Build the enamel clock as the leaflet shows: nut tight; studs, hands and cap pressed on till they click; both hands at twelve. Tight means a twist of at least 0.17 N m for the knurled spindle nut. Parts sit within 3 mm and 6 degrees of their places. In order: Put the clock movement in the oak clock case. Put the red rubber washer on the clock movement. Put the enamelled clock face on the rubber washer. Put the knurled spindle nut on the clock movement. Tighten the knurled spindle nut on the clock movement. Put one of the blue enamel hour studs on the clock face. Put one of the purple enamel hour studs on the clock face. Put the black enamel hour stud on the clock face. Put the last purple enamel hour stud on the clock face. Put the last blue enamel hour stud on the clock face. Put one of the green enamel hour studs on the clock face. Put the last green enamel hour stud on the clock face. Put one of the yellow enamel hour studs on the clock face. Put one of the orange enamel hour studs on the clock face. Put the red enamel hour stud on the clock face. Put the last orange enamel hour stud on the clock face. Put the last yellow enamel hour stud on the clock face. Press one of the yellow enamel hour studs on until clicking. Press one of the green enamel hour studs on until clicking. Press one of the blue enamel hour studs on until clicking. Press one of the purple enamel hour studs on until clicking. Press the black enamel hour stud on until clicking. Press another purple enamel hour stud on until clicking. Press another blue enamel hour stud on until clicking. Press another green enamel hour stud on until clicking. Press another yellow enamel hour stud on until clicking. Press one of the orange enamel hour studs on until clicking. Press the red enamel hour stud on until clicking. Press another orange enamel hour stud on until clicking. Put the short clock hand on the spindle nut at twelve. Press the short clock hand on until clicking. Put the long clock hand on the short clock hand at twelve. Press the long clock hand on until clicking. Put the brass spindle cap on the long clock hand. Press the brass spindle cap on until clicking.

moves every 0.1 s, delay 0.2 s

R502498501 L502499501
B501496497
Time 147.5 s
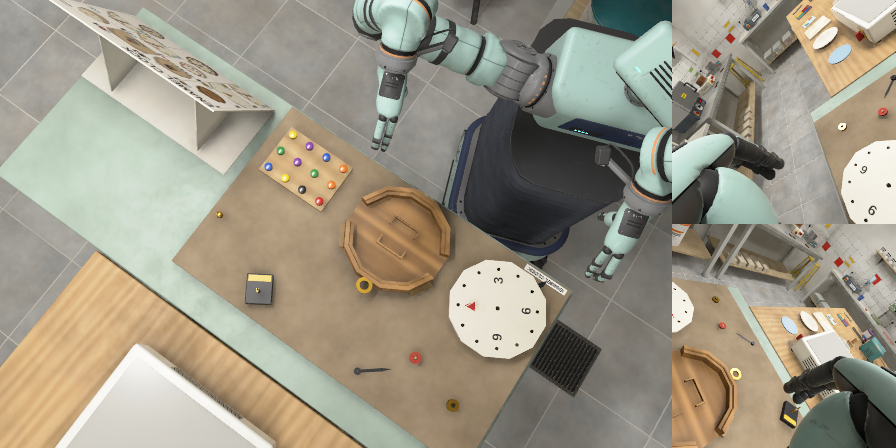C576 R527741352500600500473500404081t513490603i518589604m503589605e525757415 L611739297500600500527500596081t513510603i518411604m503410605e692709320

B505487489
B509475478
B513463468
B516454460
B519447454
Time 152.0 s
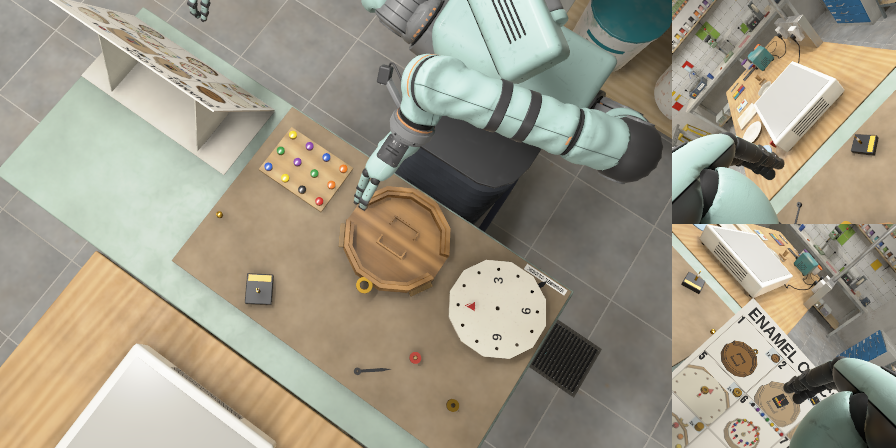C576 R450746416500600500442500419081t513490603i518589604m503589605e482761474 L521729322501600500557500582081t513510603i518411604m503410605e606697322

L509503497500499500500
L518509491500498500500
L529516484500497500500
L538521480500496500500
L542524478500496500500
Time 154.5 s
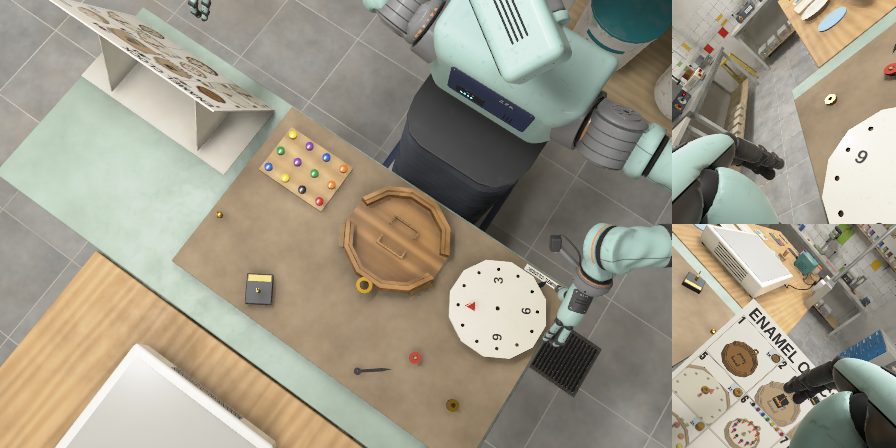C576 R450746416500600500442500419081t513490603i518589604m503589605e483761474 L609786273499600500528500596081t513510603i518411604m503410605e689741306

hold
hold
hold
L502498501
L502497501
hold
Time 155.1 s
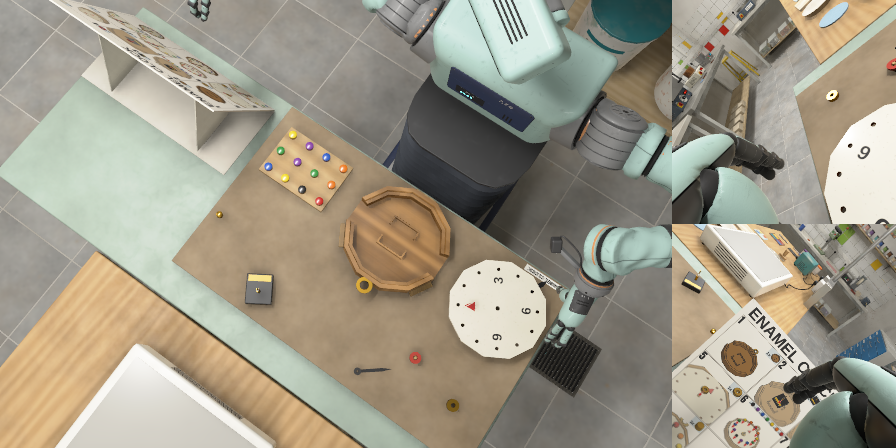C576 R450746416500600500442500419081t513490603i518589604m503589605e483761474 L609786273500600500527500596081t513510603i518411604m503410605e690741307

hold
R499494491497500503500
R494489480495500508500
R481482470496500520500
R467473464497500533500
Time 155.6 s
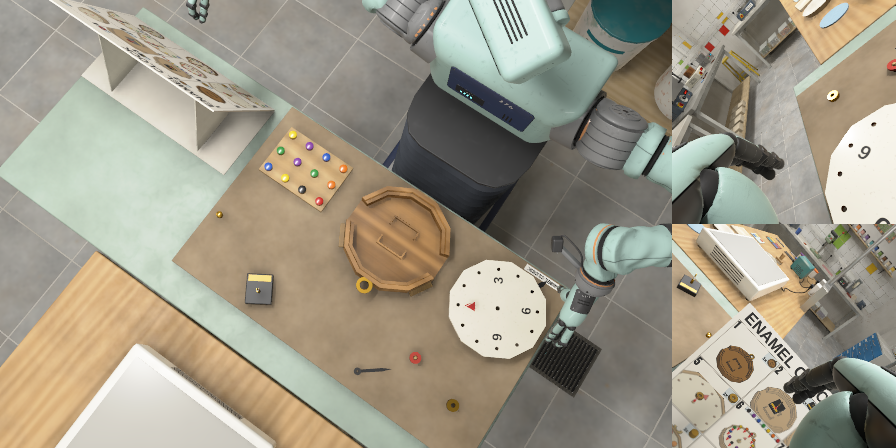C576 R448744412494600496442494419081t513490603i518589604m503590605e481760472 L609786273500600500527500596081t513510603i518411604m503410605e690741307

R463463464499498542500
R466456468501497548500
R474451471504496550500
R483447472507494551500
R494446473509494550500
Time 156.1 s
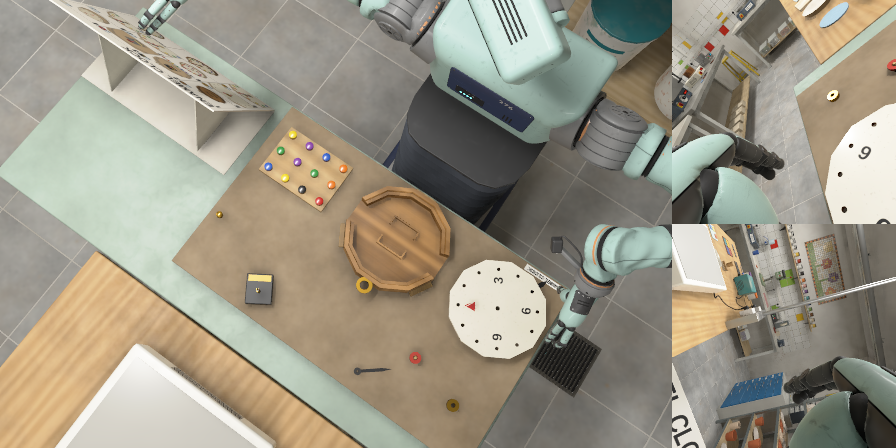C576 R429726395434575495461460417081t513490603i518589604m503590605e476758463 L609786273500600500527500596081t513510603i518411604m503410605e690742307

R503447474511494550500
R513449473513494550500
R522454472514495549500
R533460469515495549500
R542465465516495548500
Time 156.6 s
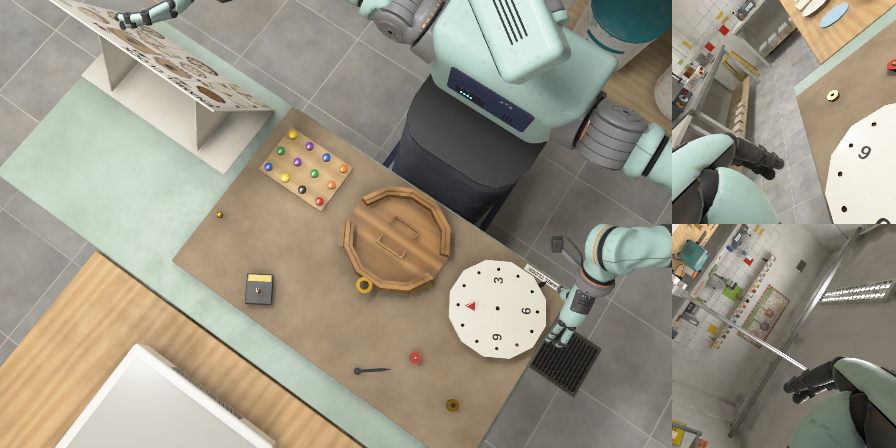C576 R428696379400495493509466407081t513490603i518589604m503590605e474753459 L609786273500600500527500596081t513510603i518411604m503410605e690742307

R548472462516493547500
R552481461516490544500
R556495461515485536500
R555506464514481526500
R539509475510484515500
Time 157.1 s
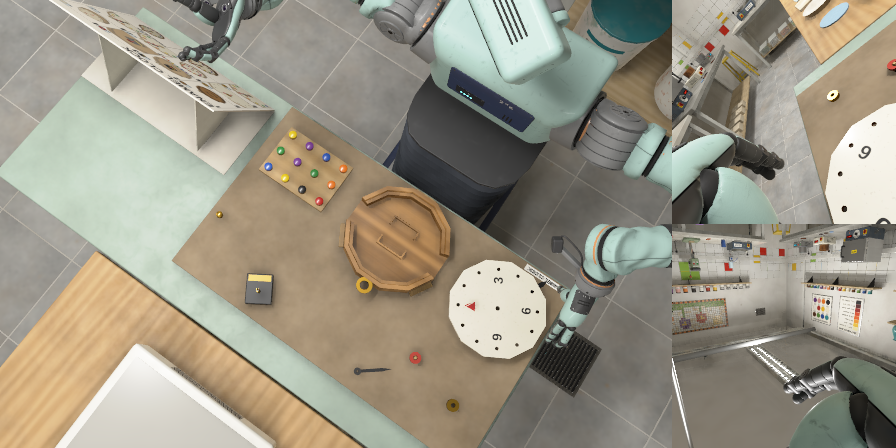C576 R457679356443426465535517408081t513490603i518589604m503590605e476743456 L609786273500600500527500596081t513510603i518411604m503410605e690742307

R522508487506490507500
R515506492504493503500
R513506494504493502500
R512506494504493502500
R512505494504494502500
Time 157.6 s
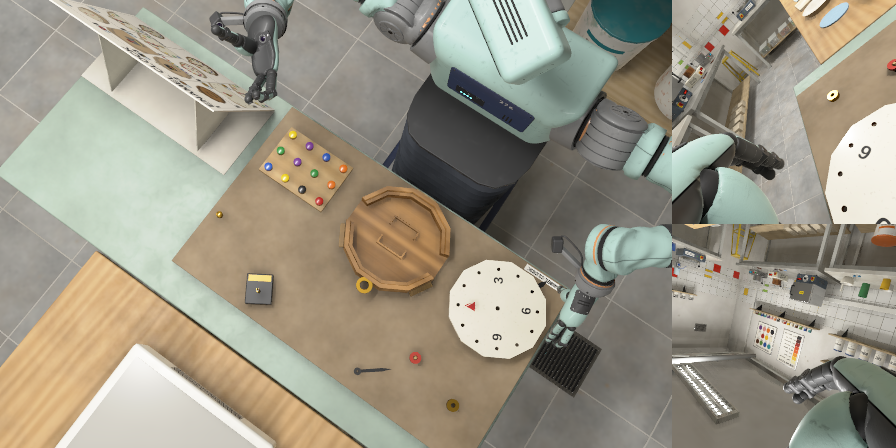C576 R471684347463424448548533418081t513490603i518589604m503590605e477739455 L609786273500600500527500596081t513510603i518411604m503410605e690742307

R513505494503494501500
R514505494503494501500
R515506493503493503500
R529517488507488509500
R548529484511481517500e497493491
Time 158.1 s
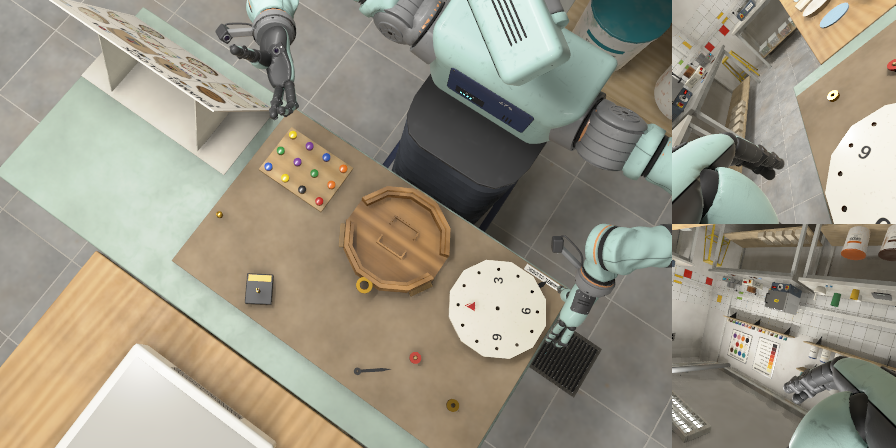C576 R478689341473427437557541428081t513490603i518589604m503590605e477738453 L609786273500600500527500596081t513510603i518411604m503410605e690743307

R553536487511481529500e497495489
R552544490511482543500e497495487
R539543494507487548500
R528539496503489549500
R519542499502489548500
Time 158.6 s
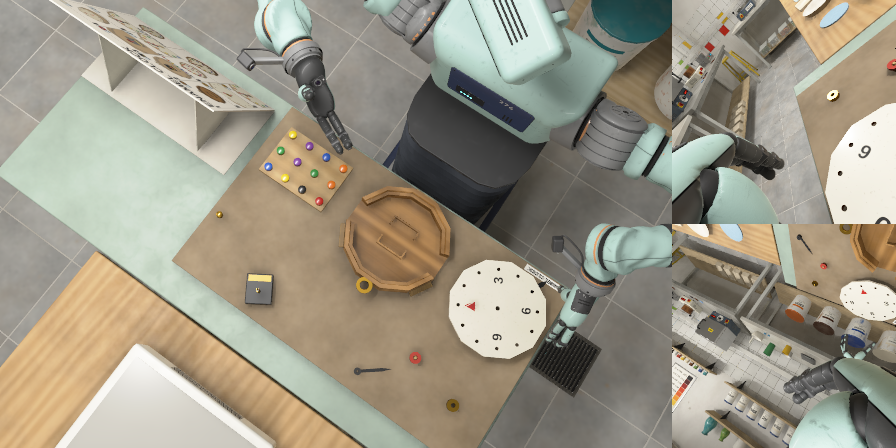C576 R502706335527439425542577452081t513490603i518589604m503590605e477735450 L609786273500600500527500596081t513510603i518411604m503410605e690742307

R513546502502489548500
R506548503503488548500
R501548503505487548500
R493547504507487548500
R485545506508486547500
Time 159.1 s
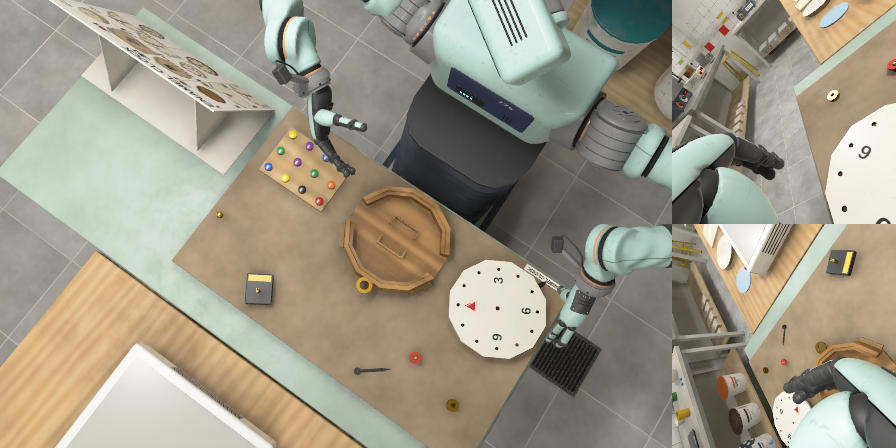C576 R511737335579500438466583457081t513490603i518589604m503590605e477731445 L609786273500600500527500596081t513510603i518411604m503410605e690742307

R477542509509486546500e501494490
R472539511510486546500e501494490
R468533512512486546500e503491490
R465527513515486546500e504489489
R462520514517488544500
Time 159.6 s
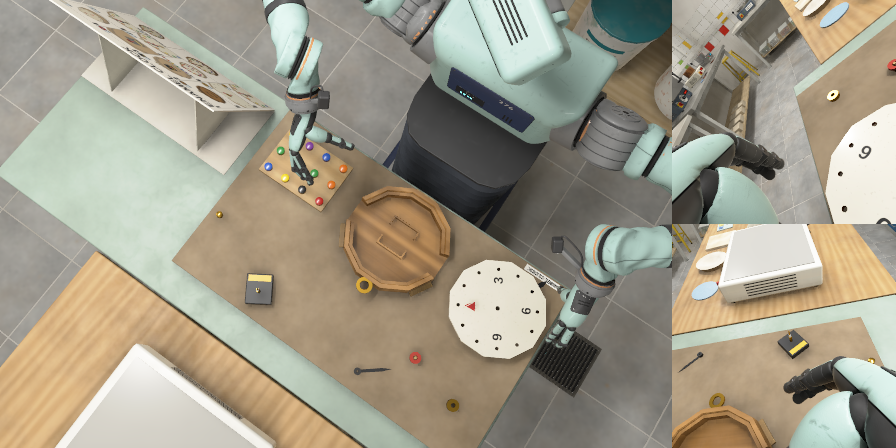C576 R499760340563568462424544452081t513490603i518589604m503590605e478729442 L609786273500600500527500596081t513510603i518411604m503410605e690742307

R460514516517491541500
R467508516515494532500
R479504513512498521500
R491501508507500510500
R498500504503500503500
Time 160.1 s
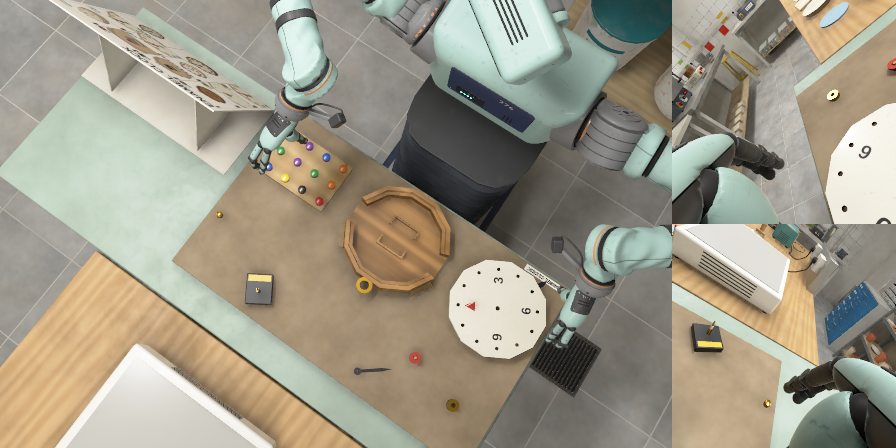C576 R478771349505600495418502443081t513490603i518589604m503590605e480724438 L609786273500600500527500596081t513510603i518411604m503410605e690742307

R500499502501500501500
hold
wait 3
R501498502
hold
R501498501
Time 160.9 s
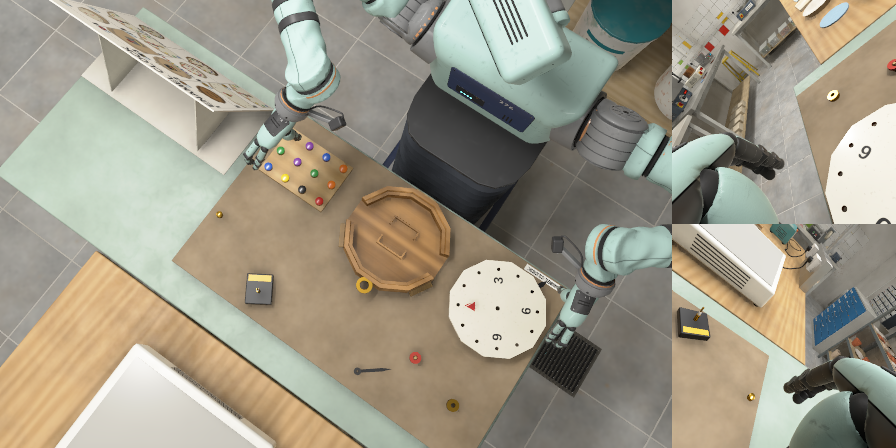C576 R476771350499600500417499444081t513490603i518589604m503590605e481722437 L609786273500600500527500596081t513510603i518411604m503410605e690742307

hold
hold
R501498502 L501497501
R501497502e498506500 Le500507499
Re497513499 Le499515498
Re497517498 L500498501e498520496
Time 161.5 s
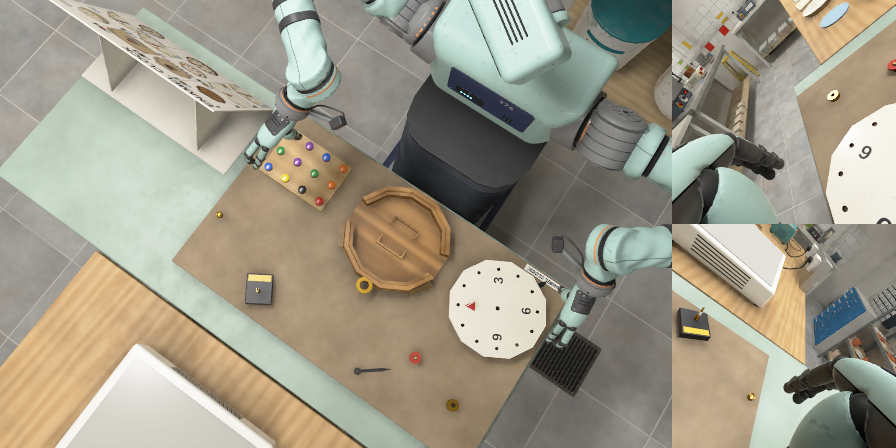C576 R477771350499600500418499443081t513490603i518589604m503590605e481723438 L610785273500600500527500596081t513510603i518411604m503410605e690743307

Re496519498 Le498522496
Re496520497 Le497523495
R501498501e497519497 L501498501e497521495
Re497515496 L501499501e497517495
R500499501 L500500501e498511495
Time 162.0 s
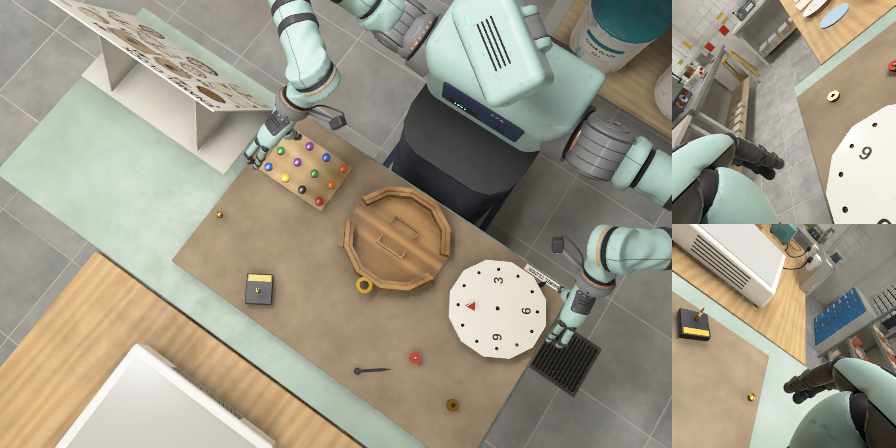C576 R476771350499600500418499443081t513490603i518589604m503590605e480731437 L609785273500600500527500596081t513510603i518411604m503410605e690752305

hold
R501499502 L501499502500500500500
hold
hold
hold
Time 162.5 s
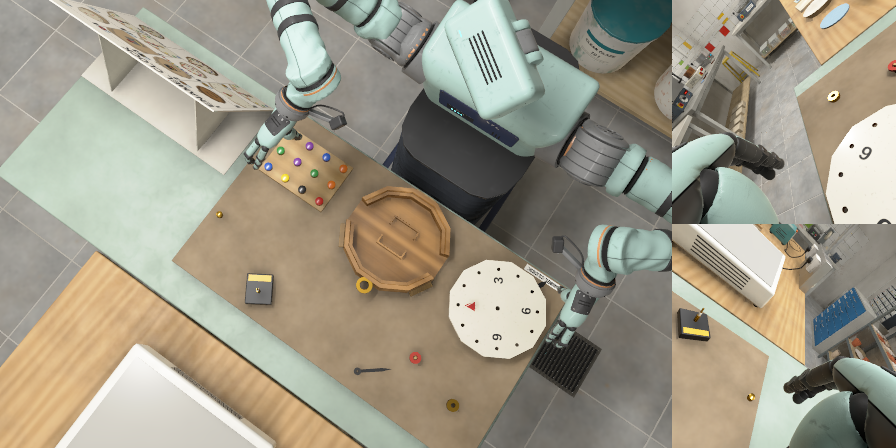C576 R477771350499600500417499444081t513490603i518589604m503590605e479736436 L609785273500600500527500596081t513510603i518411604m503410605e689758304

hold
R500498502
R499498504
R498497506499500501500
R496497508499501501500e502501507
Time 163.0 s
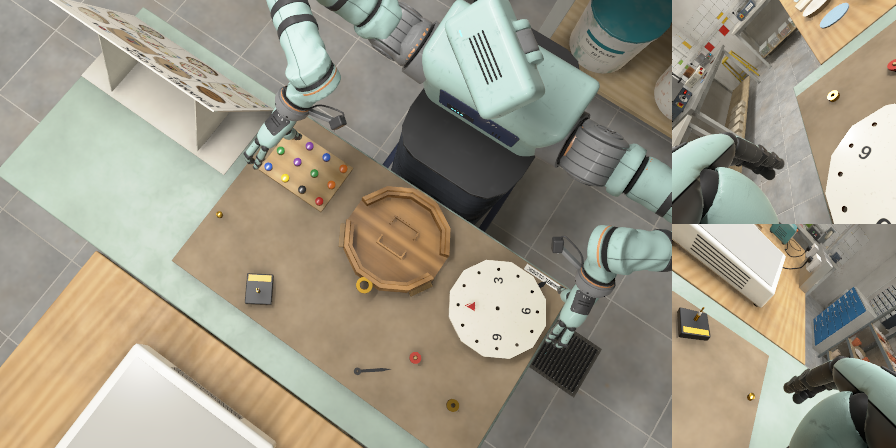C576 R476771351499600500418499443081t513490603i518589604m503590605e478737437 L609786273500600500527500596081t513510603i518411604m503410605e689758304

R495497510499501500500e503500510 L500498501
R495496512498500500500e502503512
R495497514498500501500e501505514
R495499514498500500500e500508513
R496500513498499499500e499509513
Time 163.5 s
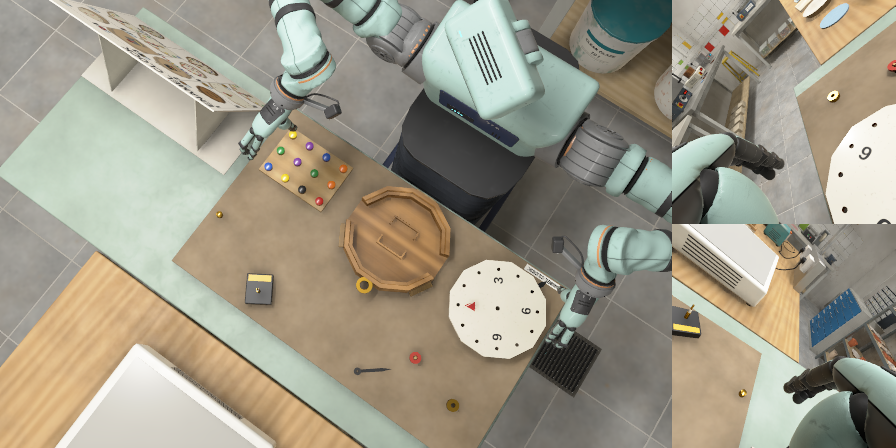C576 R473770356498600497417497444081t513490603i518589604m503590605e479739444 L609786273500600500527500596081t513510603i518411604m503410605e689758304

R498502511498497499500e497511512
R501503509498496498500e496512510
R505505506498494497500e495514507
R508506502499492497500e493515503
R511507499499491498500e492514499
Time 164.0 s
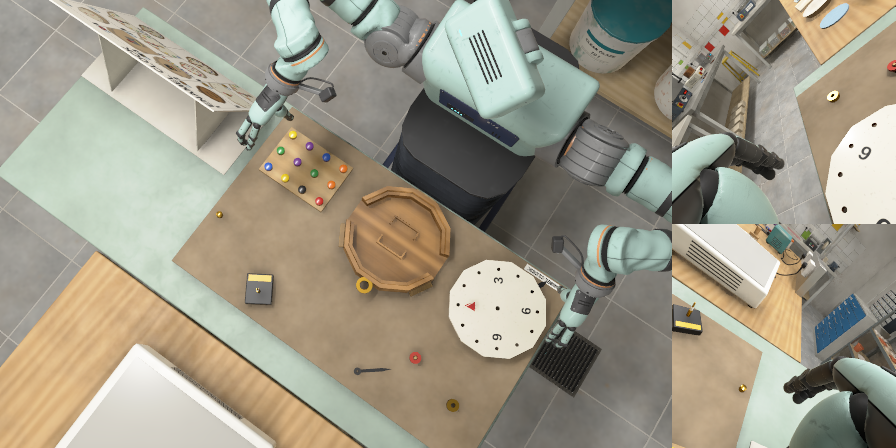C576 R473772360502600492421497439081t513490603i518589604m503590605e476747450 L609786273500600500527500596081t513510603i518411604m503410605e689758304

R515507496499490498500e490513496
R519506495499488498500e490512493
R521506493500487499500e489510489
R522504492501487500500e490506485
R525503491502486501500e489505483
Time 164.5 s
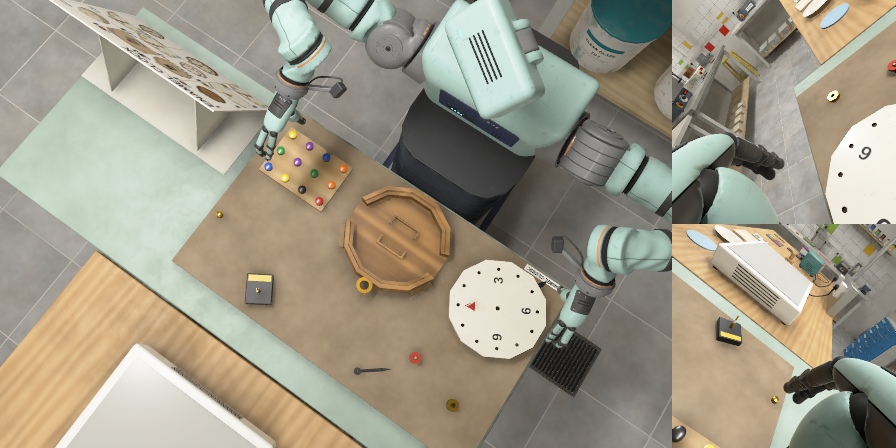C576 R482776357507599492435498424081t513490603i518589604m503590605e471753447 L609785273500600500527500596081t513510603i518411604m503410605e689758304

R524503491502486502500e492500484
R522502493502488502500e494497485
R521501496501489503500e495498487
R518500498501490503500e497497488
R515500498502492502500e498495489
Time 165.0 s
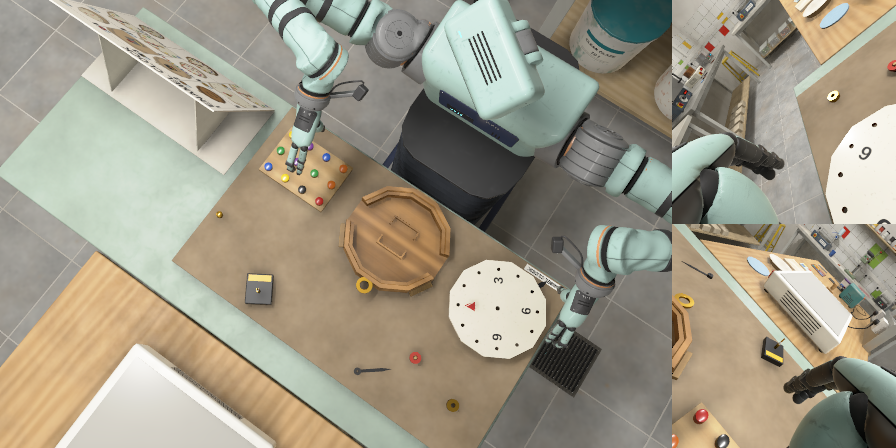C576 R494778353504600497455499411081t513490603i518589604m503590605e468753439 L609786273500600500527500596081t513510603i518411604m503410605e689758304

R511500499502494502500e499495491
R508500500501496502500e499497493
R505499500500498501500e499498496
hold
hold
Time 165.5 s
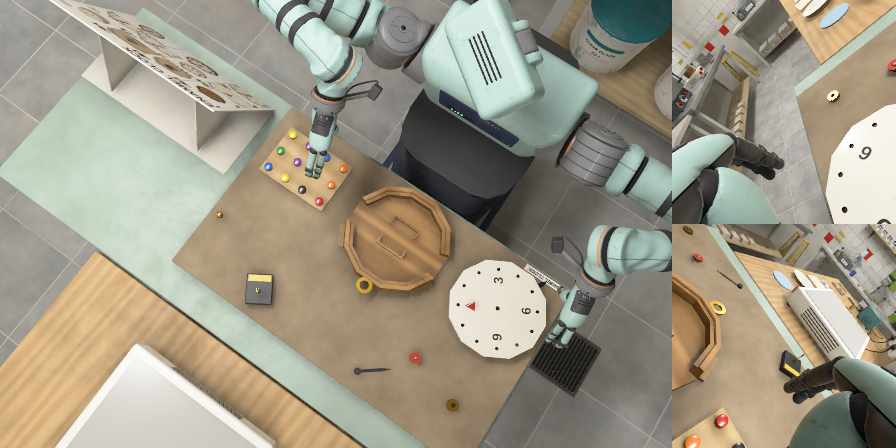C576 R499779352500600500464500407081t513490603i518589604m503590605e467751436 L609786273500600500527500596081t513510603i518411604m503410605e689758304

hold
hold
hold
R496502493500505500500t500505501i500495501m500495500
R491507482500511500500
R485512470500517500500i500496501m500495500
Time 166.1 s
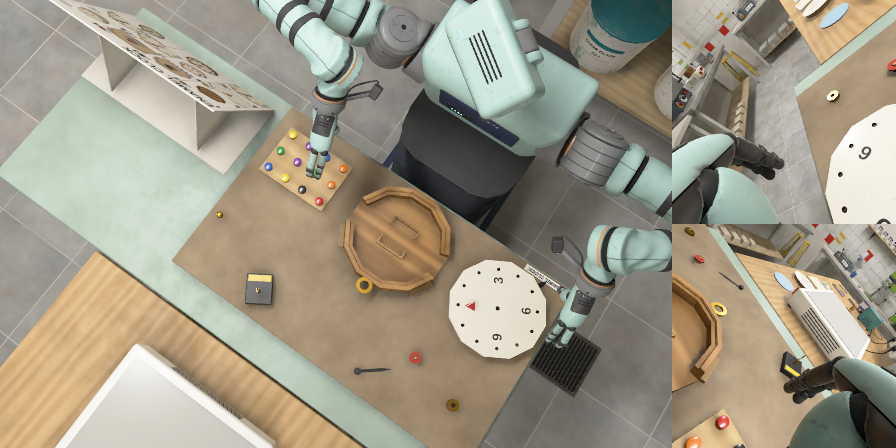C576 R499779351500600500462500408081t513491604i518588605m503589605e467751433 L609785273500600500527500596081t513510603i518411604m503410605e689758304

R481515462500521500500t500505501i500497501m500499500
R478517458500523501500t500501500i500499500m500499500
R477517457500524501500m500499500
R477516458499525501500
R477515460499525502500
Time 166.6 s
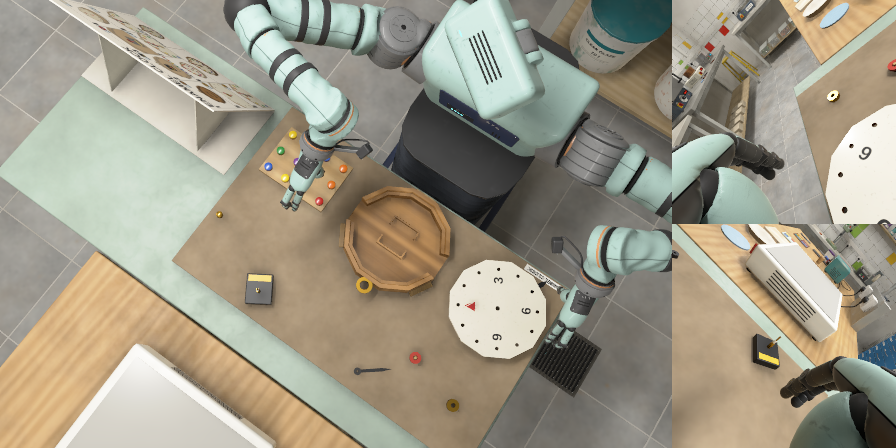C576 R489787333501600501433502426075t513496605i518583606m503584605e463753415 L609786273500600500527500596081t513510603i518411604m503410605e689758304

R478515462499524502500
R479515463499524501500e512500458
R477516462499524501500e517496457
R476517460499524501500e521497456
R476516461499524502500e525500455
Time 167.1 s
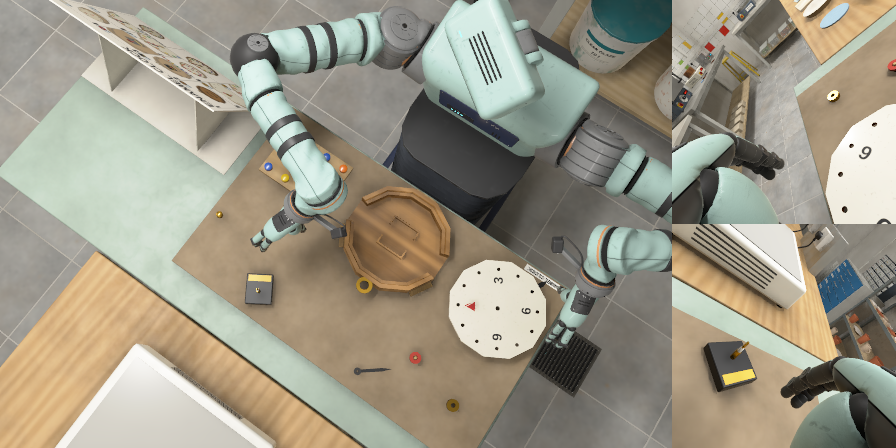C576 R477796310502600501407502464075t513495604i518583605m503584605e467754390 L609786273500600500527500596081t513510603i518411604m503410605e689758304

R477514465499522502500e526508455
R482510472499517502500
R487507480499512501500
R494502491498507501500
R498499499
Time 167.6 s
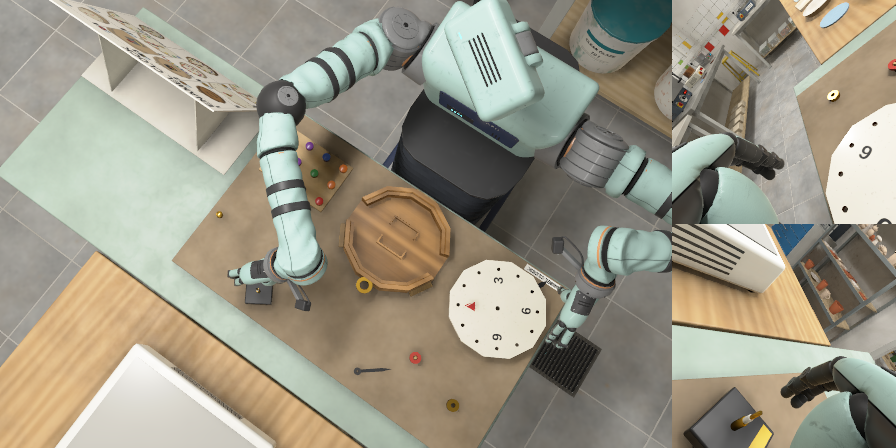C576 R465805290501600502400501503075t513495604i518583605m503584605e482756365 L609786273500600500527500596081t513510603i518411604m503410605e689758304

hold
hold
hold
hold
hold
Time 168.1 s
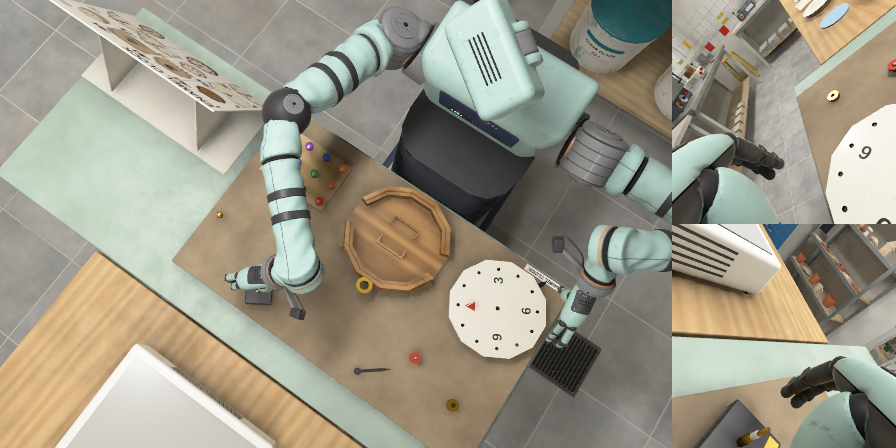C576 R464805290500600500400500506075t513495604i518583605m503584605e482757364 L609786273500600500527500596081t513510603i518411604m503410605e689758304

R499498502
hold
hold
hold
R501506501
R502514501e502505496
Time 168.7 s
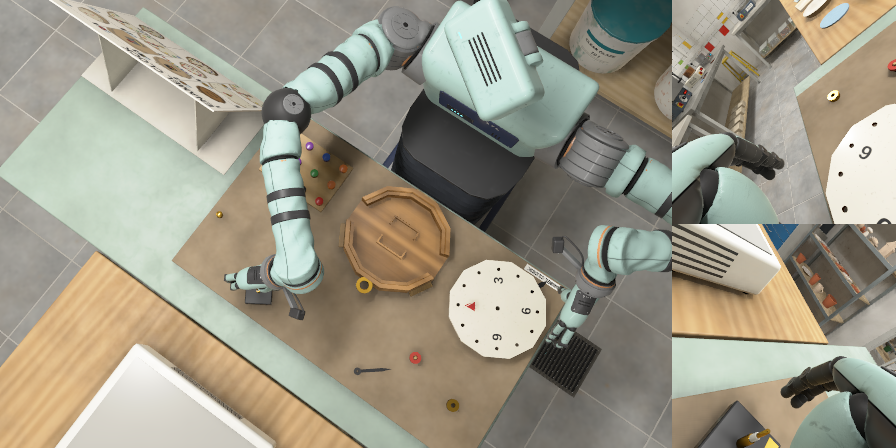C576 R464805290500600500400500506075t513495604i518583605m503584605e482757364 L609786273500600500527500596081t513510603i518411604m503410605e689758304

R502518501e502506496
R501518500
R501515500
R501510501
hold
